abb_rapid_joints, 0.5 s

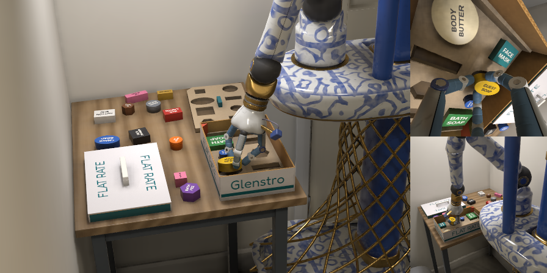R joints -69 41 -25 135 -30 -9 81, 351 243 43, 30 7 -95, 95 2 31, 28, tips 0 -18 144, 22 9 145, -22 9 146. Torso joints 595. Base. Camera 656 1690 959, -13 -86 -50, -98 18 -5
MoveAbsJ [-69.5,41.0,-24.9,135.2,-30.3,-9.2,80.9], vmax, fine, tool0;
g_MoveTo 28.0;
Set_thumb [0.0,-17.6,143.9];
Set_index [22.2,9.0,145.5];
Set_middle [-22.5,9.4,145.5];
Set_torso [594.7];
Set_base [0.0,0.0,0.0];

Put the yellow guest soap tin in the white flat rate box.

MoveAbsJ [-69.6,42.2,-25.2,134.8,-30.7,-10.1,81.6], vmax, fine, tool0;
g_MoveTo 13.2;
Set_thumb [0.0,-17.3,143.9];
Set_index [12.0,7.3,142.0];
Set_middle [-13.5,8.2,142.9];
Set_base [0.0,-0.1,0.0];
